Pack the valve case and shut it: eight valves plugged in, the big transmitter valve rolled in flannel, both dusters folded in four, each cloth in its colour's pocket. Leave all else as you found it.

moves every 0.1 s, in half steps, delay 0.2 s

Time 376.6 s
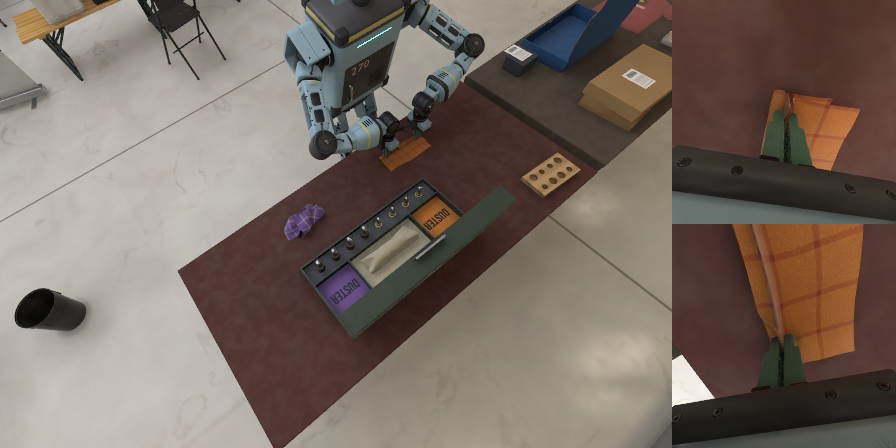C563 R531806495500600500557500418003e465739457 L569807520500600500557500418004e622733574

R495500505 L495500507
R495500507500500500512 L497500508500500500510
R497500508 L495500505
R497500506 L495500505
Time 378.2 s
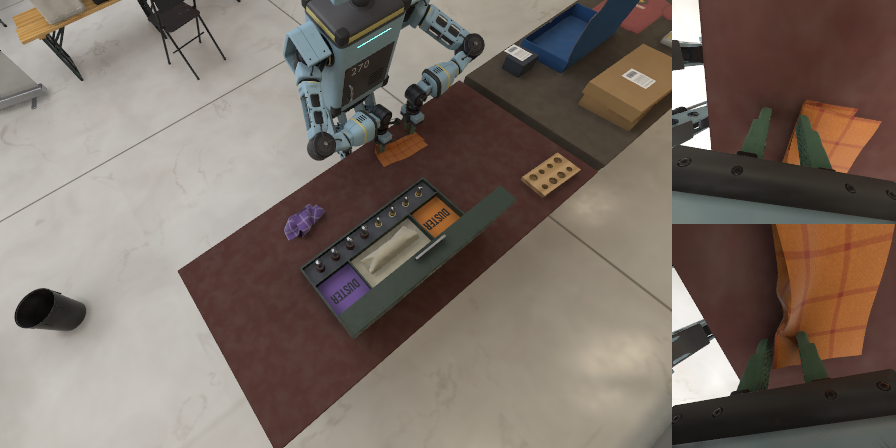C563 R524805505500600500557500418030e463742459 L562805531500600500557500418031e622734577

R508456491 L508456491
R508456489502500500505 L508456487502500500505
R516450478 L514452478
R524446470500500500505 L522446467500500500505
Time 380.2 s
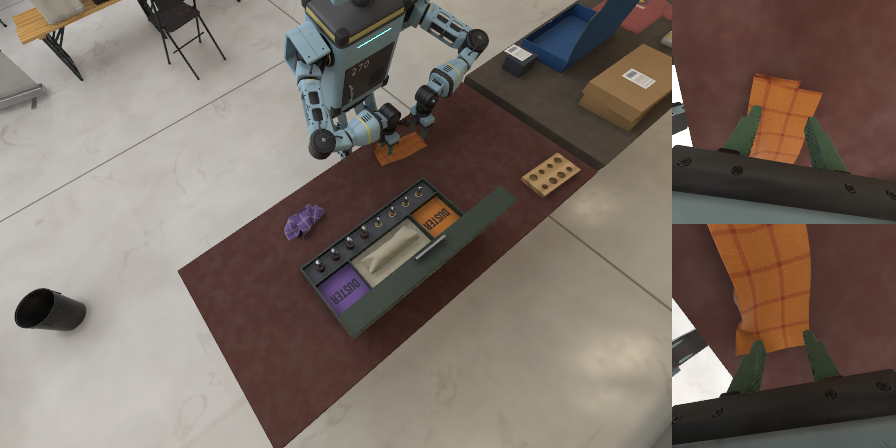C563 R531795493499600501547501412044e464734455 L570795515500600502552502415047e623726570

R503524492500506500500 L505524485500502500500
R501512496500504500500 L503512492500502500500
hold
hold
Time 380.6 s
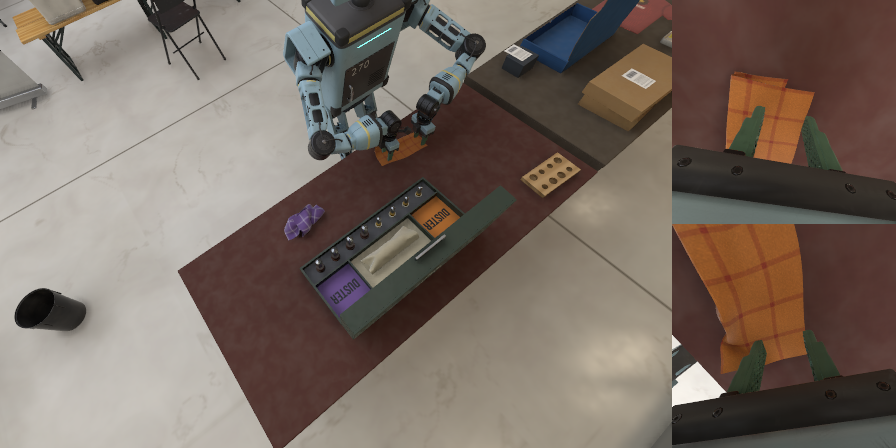C563 R532802491499600502542502409044e464737456 L572801511499600502550502413045e620729568

hold
hold
hold
L498498500
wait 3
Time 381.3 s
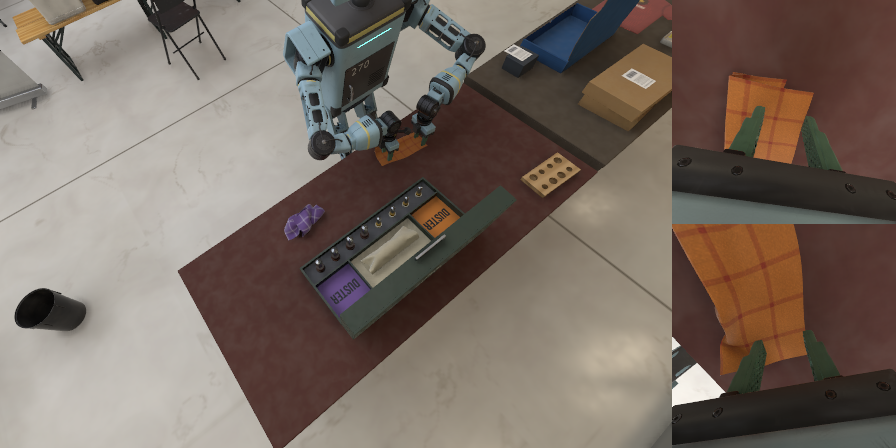C563 R532802491499600502542502409044e463737456 L572802511499600502549502413045e620729568

R500508500 L500508498
R500516500 L502518498
R500526500 L500526500
R502528500 L500526500
R500522502 L500522500
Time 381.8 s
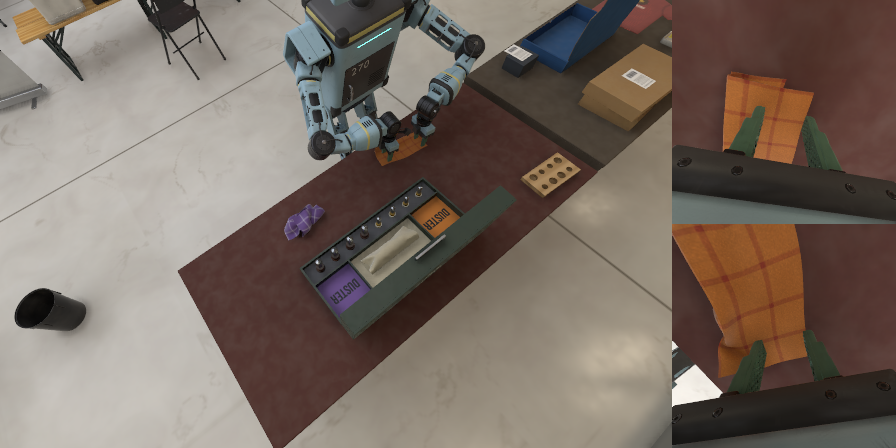C563 R532803491499600502542502409044e463738457 L572803511499600502549502413045e620730567

R500512500 L500514500
R500508500 L500508500
L500508502
R500510500
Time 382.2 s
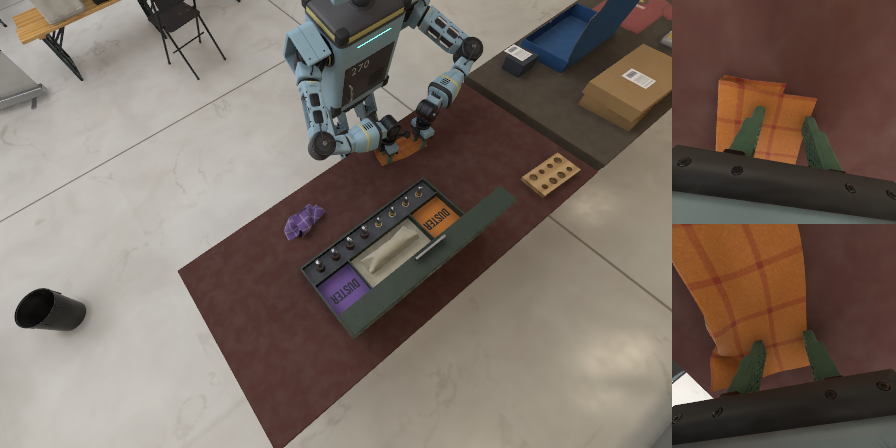C563 R532807491499600502542502409044e463740458 L572807511499600502549502413045e619732568

R500510500500500500496 L500508502500500500496
hold
hold
R500510500500500500497 L502508500500500500497
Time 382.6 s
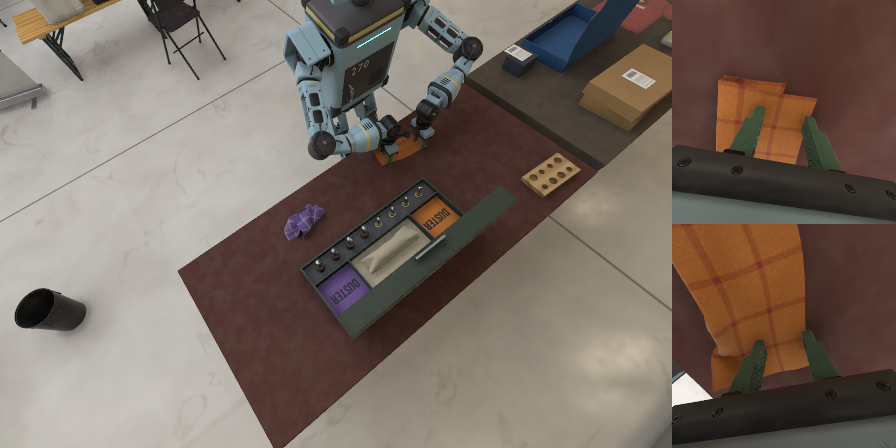C563 R532807491499600502542502409041e464740458 L571807511500600502549502413041e619732568

hold
hold
R500510498500500500497 L502508498500498500497
hold
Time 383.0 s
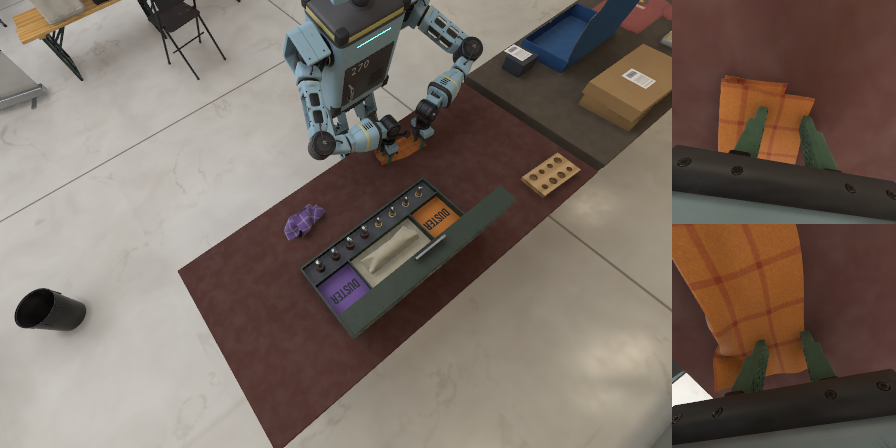C563 R532807492499600502542502409039e464740458 L571807511499600502549502413039e619732568

R500510498500500500496 L502508498500500500496
hold
R500510498500500500495 L502508498500500500495
hold
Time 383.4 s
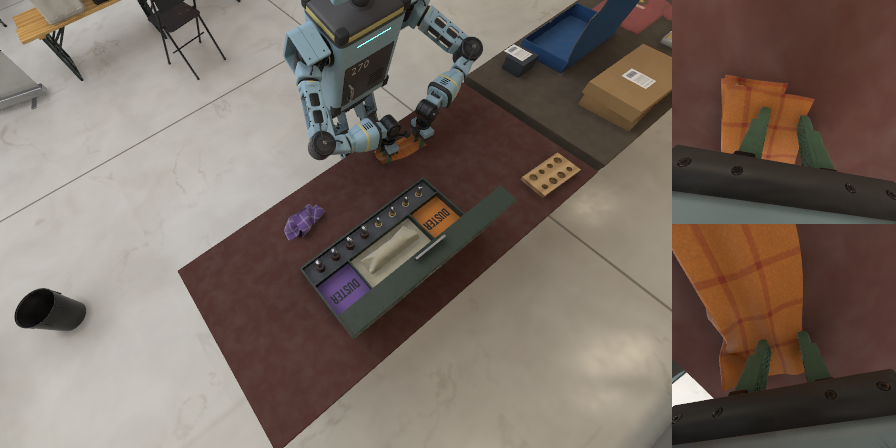C563 R532807492499600502542502409033e464740458 L571807511499600502549502413033e619732568

R501510496500502500495 L502508500500500500495
hold
R499510496500500500495 L502508500500500500496
hold
